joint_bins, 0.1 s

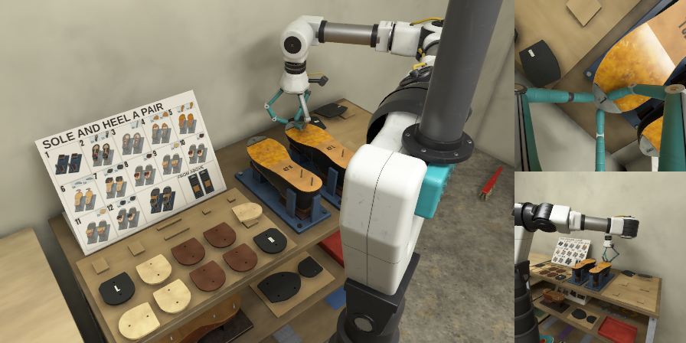R joints 52 82 -54 97 -98 88 106, 441 -485 103, 0 -4 -100, 4 100 -4, 27, tips 0 -18 166, 18 10 168, -18 10 167. Torso joints 363. Base. Camera -67 510 823, 42 -66 -62, -84 -54 0

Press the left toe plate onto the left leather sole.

128 128 128 128 128 128 128 44 128 127 128 129 129 128 127 128 128 128 128 128 128
